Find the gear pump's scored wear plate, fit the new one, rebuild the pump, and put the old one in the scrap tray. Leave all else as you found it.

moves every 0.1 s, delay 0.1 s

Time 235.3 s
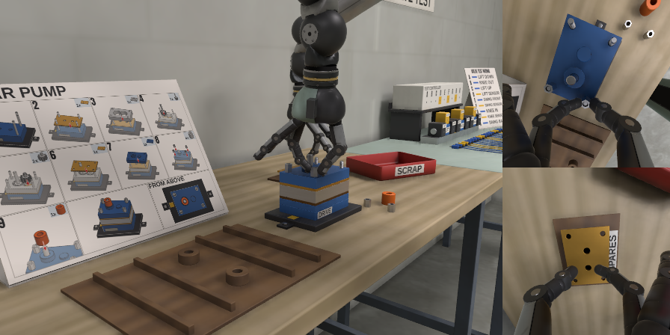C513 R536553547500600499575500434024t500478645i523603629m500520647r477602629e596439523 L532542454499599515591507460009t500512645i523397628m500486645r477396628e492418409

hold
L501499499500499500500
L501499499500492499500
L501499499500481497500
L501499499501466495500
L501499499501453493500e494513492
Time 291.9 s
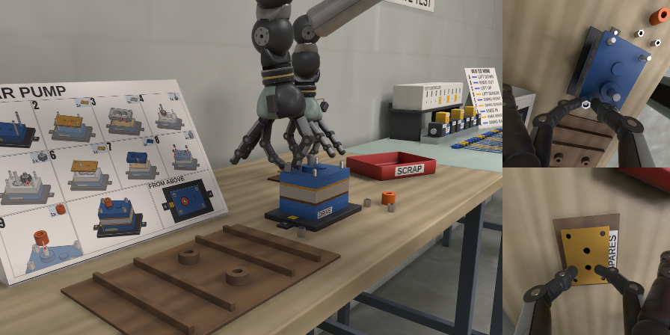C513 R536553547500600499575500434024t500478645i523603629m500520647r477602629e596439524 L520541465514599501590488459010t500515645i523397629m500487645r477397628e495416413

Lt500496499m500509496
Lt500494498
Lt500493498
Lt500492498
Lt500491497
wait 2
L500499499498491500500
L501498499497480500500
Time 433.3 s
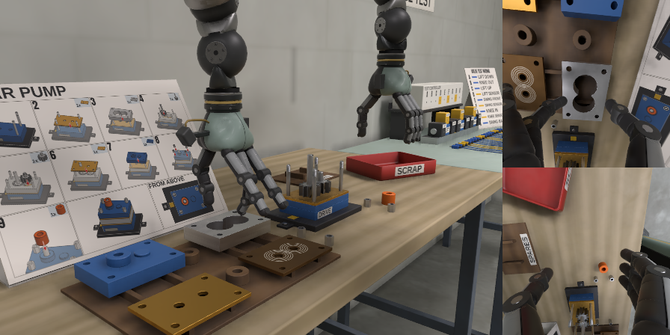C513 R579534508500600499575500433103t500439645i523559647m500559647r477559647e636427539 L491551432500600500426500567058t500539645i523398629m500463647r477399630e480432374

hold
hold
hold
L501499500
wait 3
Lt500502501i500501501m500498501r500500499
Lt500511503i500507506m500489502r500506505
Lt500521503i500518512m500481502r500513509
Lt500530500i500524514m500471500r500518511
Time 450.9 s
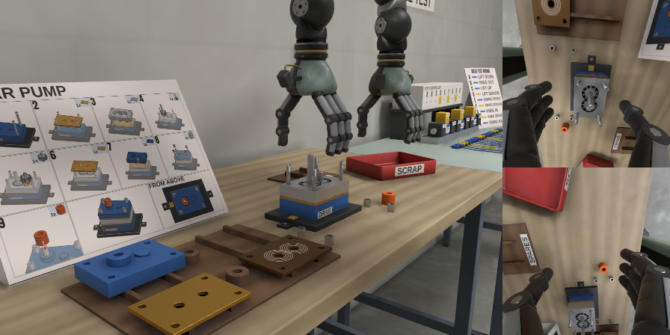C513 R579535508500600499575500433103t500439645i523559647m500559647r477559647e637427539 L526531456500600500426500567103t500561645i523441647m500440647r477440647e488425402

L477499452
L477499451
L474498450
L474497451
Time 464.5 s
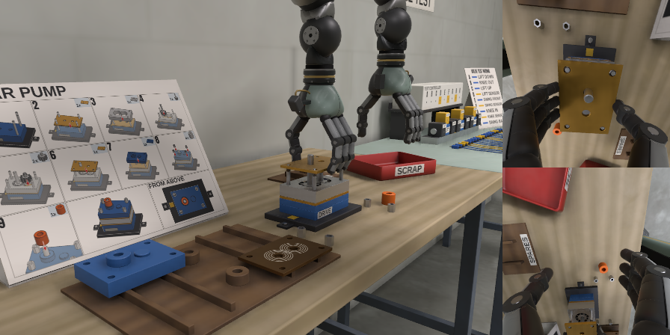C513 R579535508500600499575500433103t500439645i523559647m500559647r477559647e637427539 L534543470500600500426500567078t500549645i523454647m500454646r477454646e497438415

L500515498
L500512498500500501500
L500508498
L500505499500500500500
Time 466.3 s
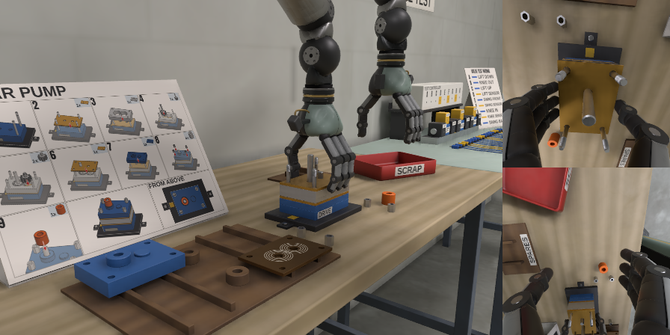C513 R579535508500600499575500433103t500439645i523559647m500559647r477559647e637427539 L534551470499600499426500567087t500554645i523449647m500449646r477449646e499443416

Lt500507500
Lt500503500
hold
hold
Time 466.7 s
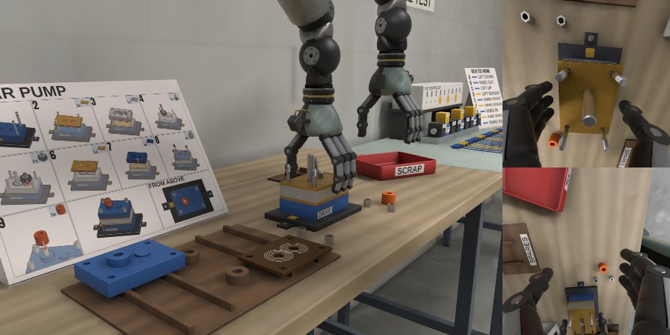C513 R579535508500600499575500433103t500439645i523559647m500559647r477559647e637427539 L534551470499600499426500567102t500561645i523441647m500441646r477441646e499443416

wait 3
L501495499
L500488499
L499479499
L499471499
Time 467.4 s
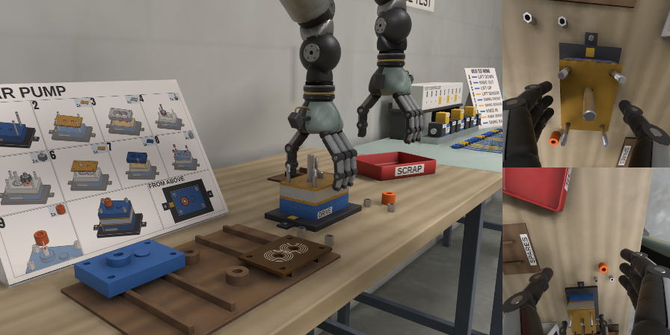C513 R579535508500600499575500433103t500439645i523559647m500559647r477559647e637427539 L534547470500600499426500567102t500561645i523441647m500441646r477441646e498440416

L499469498e496479500
L499470497
L497476494
L493482490
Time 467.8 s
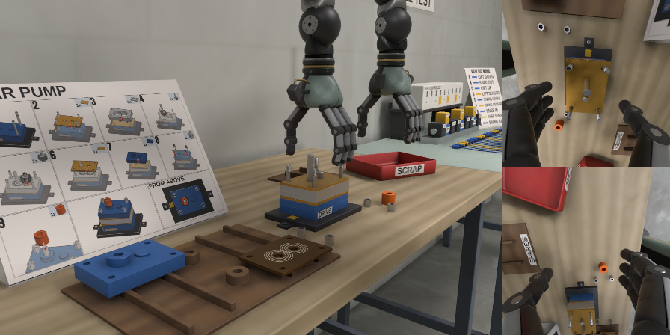C513 R579534508500600499575500433103t500439645i523559647m500559647r477559647e637427539 L533536470499600500426500567102t500561645i523441647m500441646r477441646e496433415

L487488487
L483494482
L477498476
L471499470
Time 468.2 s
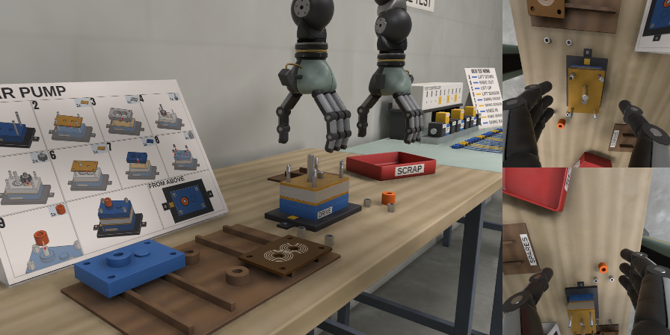C513 R579535508500600499575500433103t500439645i523559647m500559647r477559647e636427539 L527530464499600499426500567102t500561645i523441647m500441646r477441646e489430405

L467500467
L465503464
L465503461e486496458
L465500461e488491456
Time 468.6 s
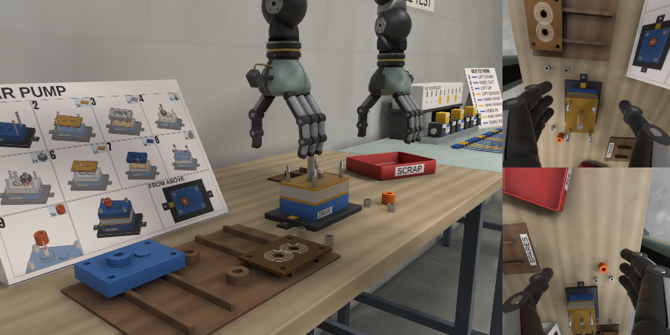C513 R579535508500600499575500433103t500439645i523559647m500559647r477559647e637427539 L512531449500600499426500567102t500561645i523441647m500441646r477441646e482428387

Re498499500 L464498462
L464498461
L464499461
L465502461
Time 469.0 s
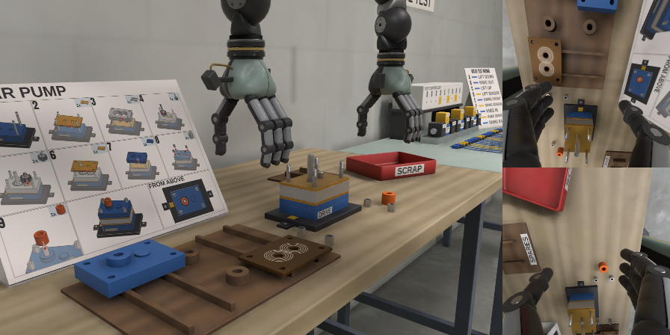C513 R579534508500600499575500433103t500439645i523559647m500559647r477559647e636427539 L496531433500600500426500567102t500561645i523441647m500441646r477441646e479425366

L464501463
L464499464
L465498465
L468497466
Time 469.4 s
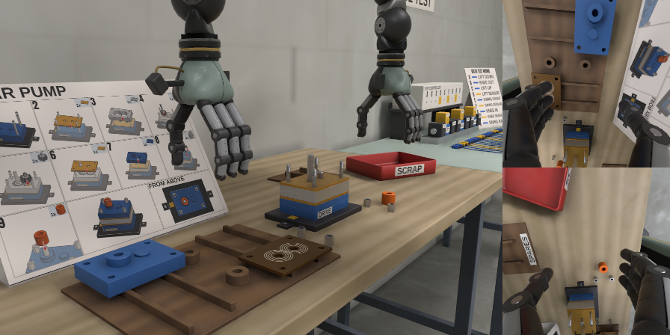C513 R579534508500600499575500433103t500439645i523559647m500559647r477559647e636427539 L480531416500600500426500567102t500561645i523441647m500441646r477441646e480424349

L471501466
L473507468
L476515471
L481523478500501500500
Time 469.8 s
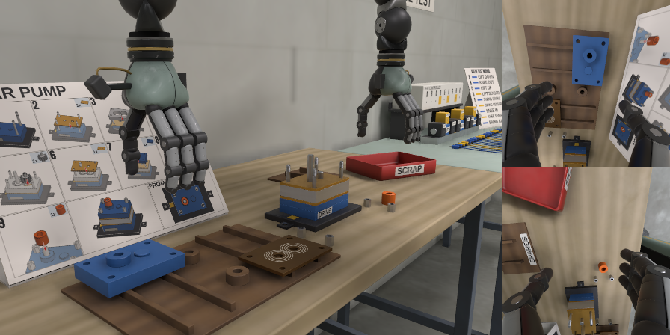C513 R579534508500600499575500433103t500439645i523559647m500559647r477559647e636427539 L466533402500600500426500567102t500561645i523441647m500441646r477441646e483426338

L486527485
L493525492e498506508
L498520497e497507510
L500513500e498505508
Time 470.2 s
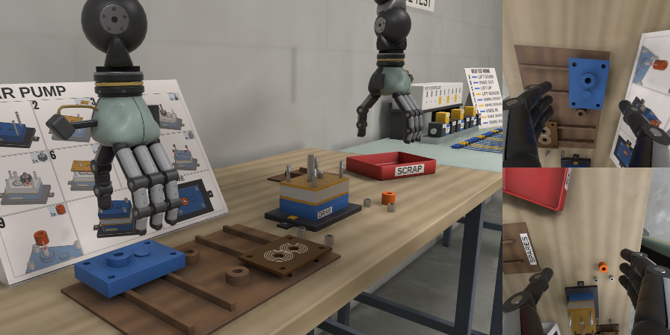C513 R579534508500600499575500433103t500439645i523559647m500559647r477559647e636427539 L461545396500600499426501568102t500561645i523441647m500441646r477441646e482429340

L501509500e499506505
L501506500e499504505
L502505500
L501502501
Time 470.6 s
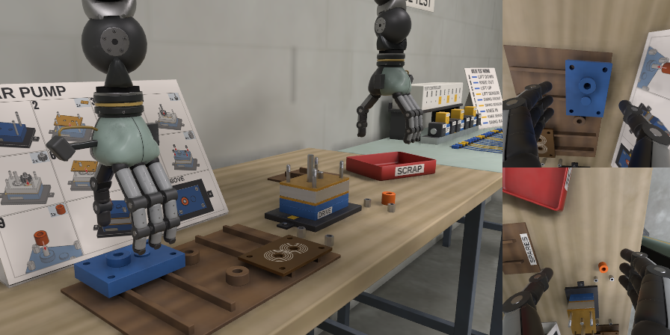C513 R579534508500600499575500433103t500439645i523559647m500559647r477559647e636427539 L461549396500600499426500567102t500561645i523441647m500441646r477441646e482431341

L501501500
hold
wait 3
L502499500
hold
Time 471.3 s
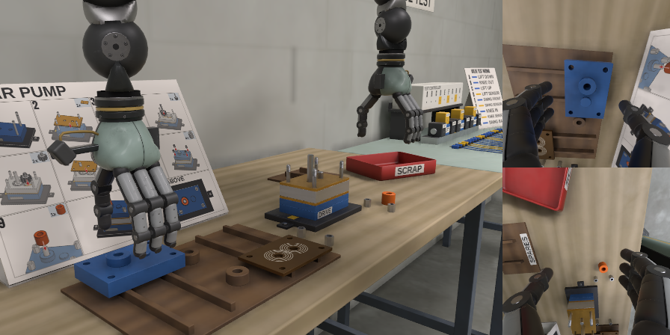C513 R579534508500600499575500433103t500439645i523559647m500559647r477559647e636427539 L461550397500600500426500567102t500561645i523441647m500441646r477441646e482431341

L502499500
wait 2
L501504500
L500511499
L500516499
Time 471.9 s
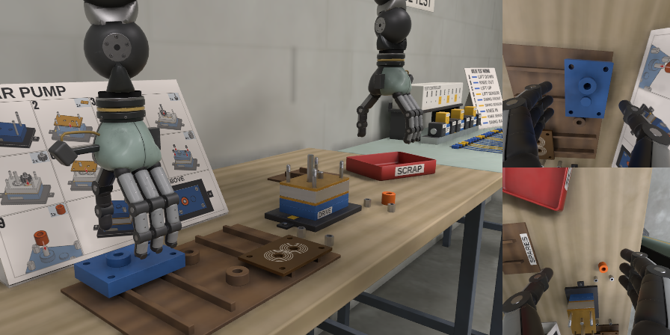C513 R579534508500600499575500433103t500439645i523559647m500559647r477559647e636427539 L461552397500600500426500567102t500561645i523441647m500441646r477441646e482433342

L501517501
L501515500
L501510500
L501507499
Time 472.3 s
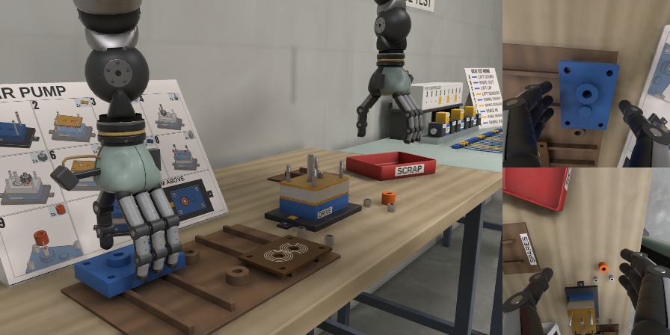C513 R579534508500600499575500433103t500439645i523559647m500559647r477559647e636427539 L461559397500600499426501567102t500561645i523441647m500441646r477441646e482436345

L502505500
L502502500
L501500500
hold
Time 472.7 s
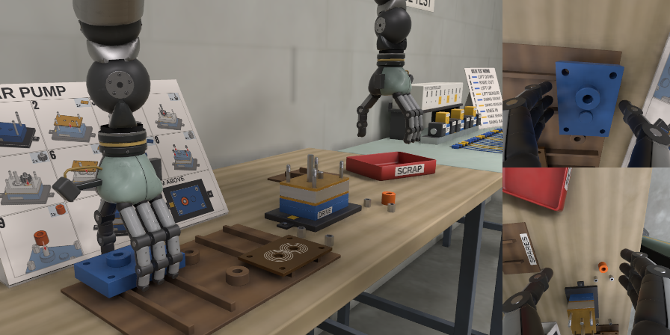C513 R579534508500600499575500433103t500439645i523559647m500559647r477559647e636427539 L461561397500600500426500567102t500561645i523441647m500441646r477441646e482437346

L501500499
hold
hold
Lt500496500i500502500m500502500r500502500
Lt500492500i500505500m500506500r500506500
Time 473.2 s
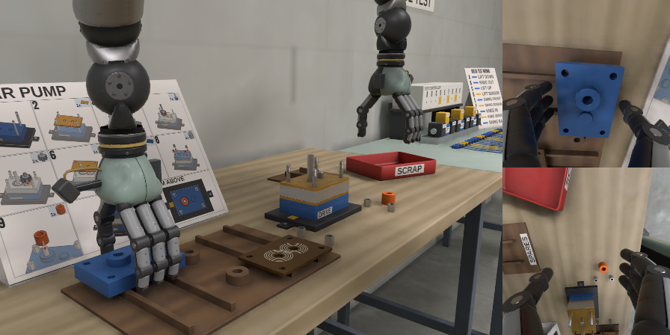C513 R579534508500600499575500433103t500439645i523559647m500559647r477559647e636427539 L461561397500600500426500567099t500559645i523442647m500442646r477442646e482437346

Lt500494500i500505500
Lt500497500i500505500m500506500r500506500
Li500505500m500506500r500506500
Lt500499500i500505500m500506500r500506500
Lt500498500i500505500m500506500r500506500
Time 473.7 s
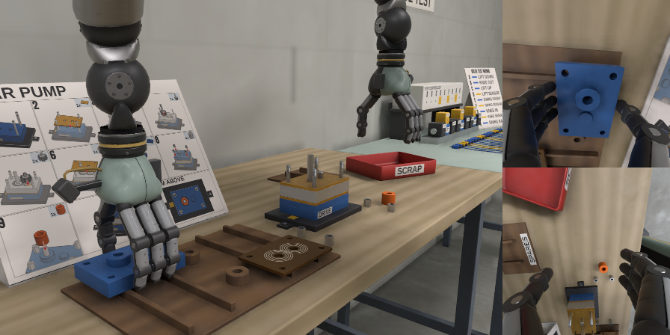C513 R579534508500600499575500433103t500439645i523559647m500559647r477559647e636427539 L461561397500600500426500567088t500555645i523448646m500450646r477450646e482437346

Lt500497500i500505500m500506500r500506500
Lt500496500i500505500m500501500r500501500
Lt500495500i500505500
Lt500499500i500501500m500501500r500501500
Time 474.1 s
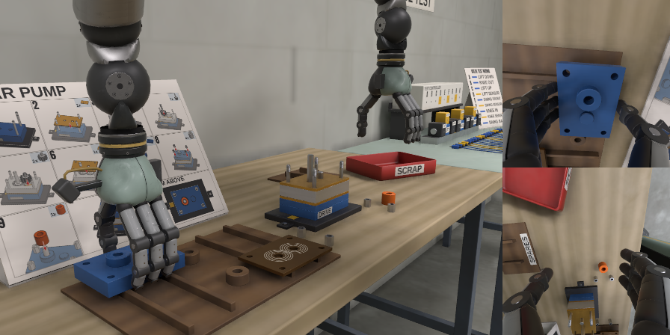C513 R579534508500600499575500433103t500439645i523559647m500559647r477559647e636427539 L461561397500600499426500567082t500552645i523453646m500453646r477453646e482437346

Lt500487500i500507500m500509500r500509500
Lt500474498i500514499m500515499r500515499
Lt500465495i500519499m500520499r500520499
hold
Lt500464494i500521498m500521498r500521498
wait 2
L501491500
L501483501
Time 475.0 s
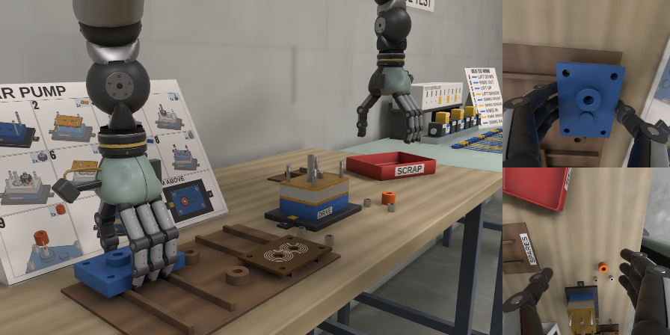C513 R579535508500600499575500433103t500439645i523559647m500559647r477559647e636427539 L461560397500600499426500567078t500550645i523454646m500455647r477455647e482437345

L501474500
L501466500
L503460503
L507458507e500481495
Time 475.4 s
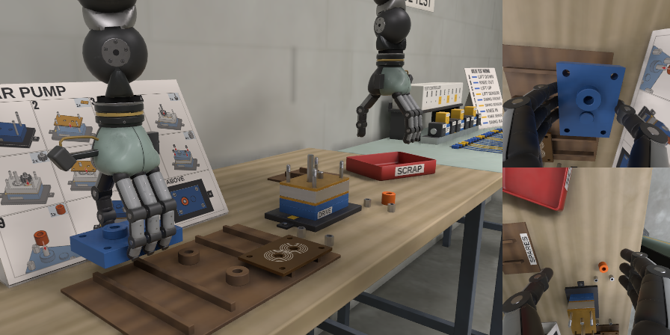C513 R579534508500600499575500433103t500439645i523559647m500559647r477559647e636427539 L461547397500600500426500567078t500550645i523455646m500455647r477455647e482431340

L512460511
L517464516
L523472523
L528480529
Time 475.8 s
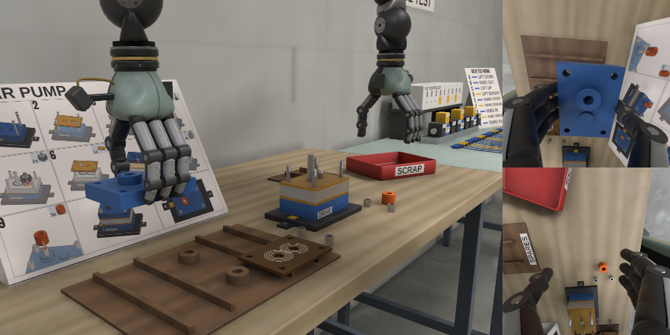C513 R579534508500600499575500433103t500439645i523559647m500559647r477559647e636427539 L468532404500600500426500567078t500550645i523455646m500455647r477455647e482425340

L533488532
L536493534e494497532
L539498534500499500500e493500537
L541500536e495502541
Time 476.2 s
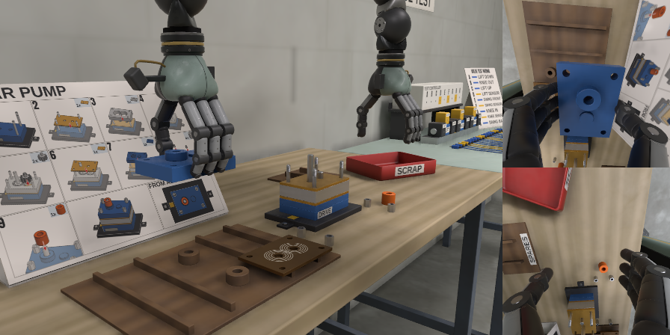C513 R579534508500600499575500433103t500439645i523559647m500559647r477559647e636426539 L483530419499600499426500567078t500550645i523455647m500455647r477455647e480424353

L542499537
L540496537
L538495536
L538496538
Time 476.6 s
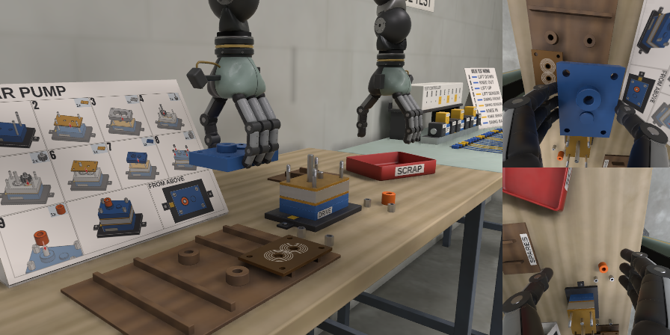C513 R579535508500600499575500433103t500439645i523559647m500559647r477559647e636427539 L500530435500600499425500567078t500550645i523455646m500455647r477455647e479426372

L536496538e508502551
L537496539e512501552
L538497537
L538497535
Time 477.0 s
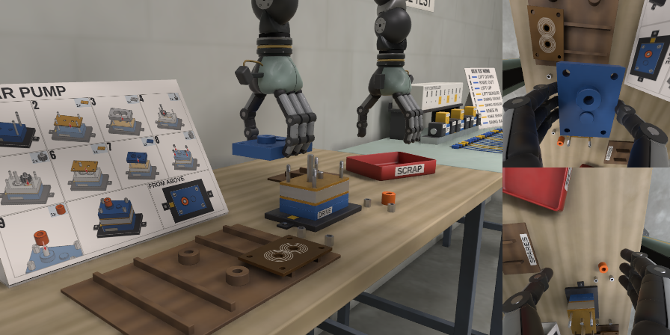C513 R579534508500600499575500433103t500439645i523559647m500559647r477559647e636427539 L516529453500600499426500567078t500550645i523455646m500455647r477455647e484427394

L535498532
L530497529
L523497522
L519498517
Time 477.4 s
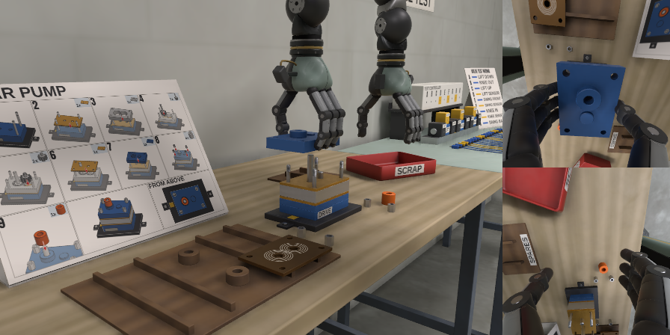C513 R580535508500600499575500433103t500439645i523559647m500559647r477559647e636427539 L529529466500600499425500567078t500550645i523455646m500455647r477455647e492429409

L513499511
L509499507
L505499504
L503501501
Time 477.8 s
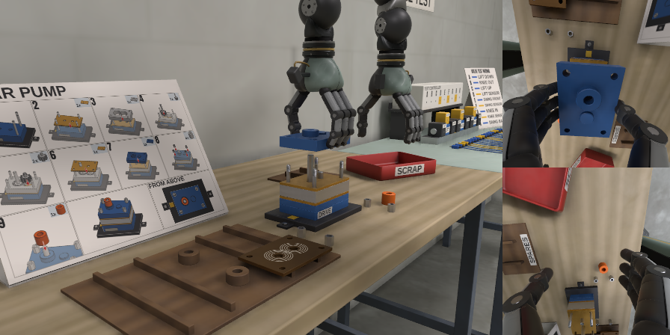C513 R579535508500600499575500433103t500439645i523559647m500559647r477559647e636427539 L534530470500600499425500567078t500550645i523455646m500455647r477455647e495430414

L502501500
L501500499
hold
hold
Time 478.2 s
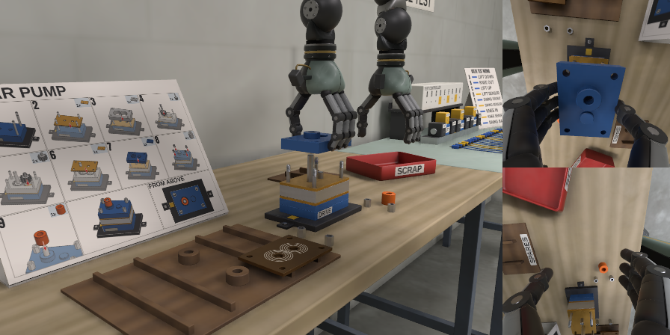C513 R579535508500600499575500433103t500439645i523559647m500559647r477559647e636427539 L534531471500600499426500567078t500550645i523455646m500455647r477455647e496431415

L500498498
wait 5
L499498498
hold
hold
hold
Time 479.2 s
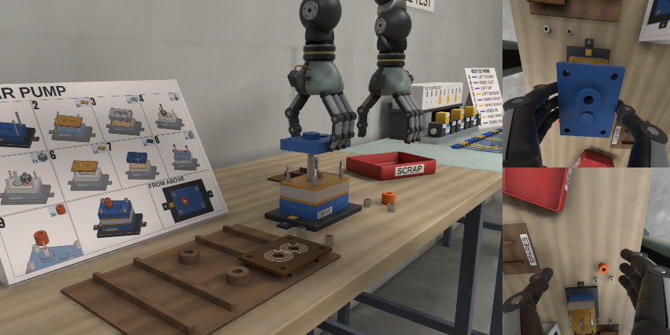C513 R579535508500600499575500433103t500439645i523559647m500559647r477559647e636427539 L534531470500600499426500567078t500550645i523455646m500455647r477455647e495431414

L500502496
L500506495500501500500
L501506496
L501503498
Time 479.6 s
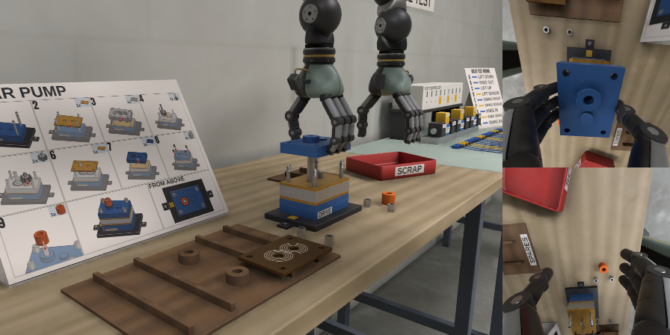C513 R579535508500600499575500433103t500439645i523559647m500559647r477559647e636427539 L534533470500600499426500567078t500550645i523455646m500455647r477455647e495432414

L500502499
L500501499
L500499499
hold
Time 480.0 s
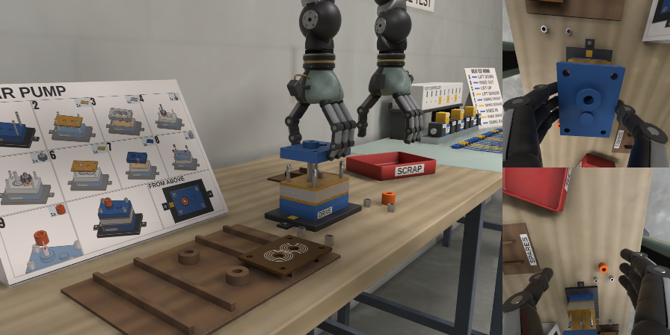C513 R579535508500600499575500433103t500439645i523559647m500559647r477559647e636427539 L534535470500600499426500567078t500550645i523455647m500455647r477455647e496434414

hold
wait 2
L501502498
L501506498
L500506498e501502501
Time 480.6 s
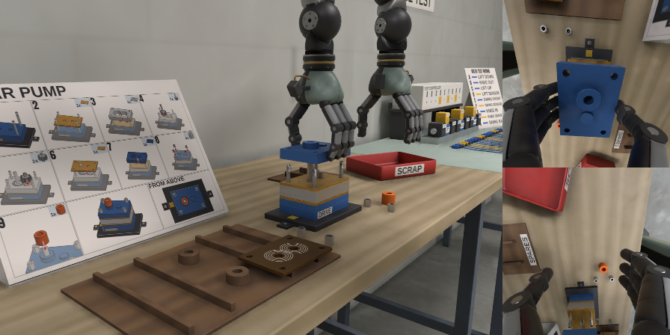C513 R579535508500600499575500433103t500439645i523559647m500559647r477559647e636427539 L534537470500600499426500567078t500550645i523455647m500455647r477455647e496435414

L500503498e501501501
L501502498e501501501
L501501498e501502501
L501500499e501502501
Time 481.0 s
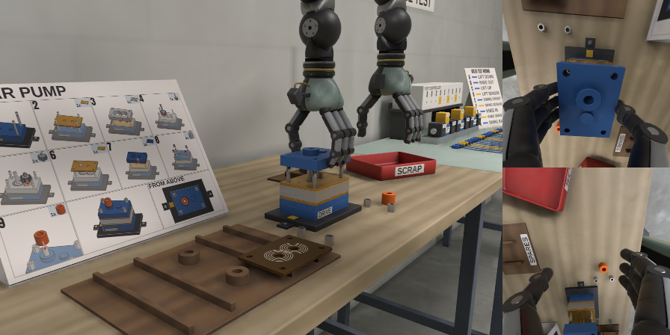C513 R579535508500600499575500433103t500439645i523559647m500559647r477559647e636427539 L534539470500600499426500567078t500550645i523455647m500455647r477455647e496436415

L501500499e501501501
Le500499500
hold
hold
